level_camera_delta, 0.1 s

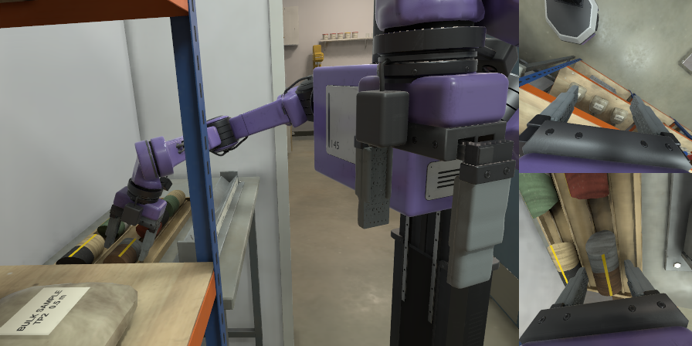R -301 350 719, -41 91 2, 91 41 -7, 66. L 115 133 270, 0 100 0, 33 0 -94, 94. Base. Camera 403, -1 27 96, 100 5 0

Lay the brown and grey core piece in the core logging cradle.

R494515500500500500500 L500500500 B500500500
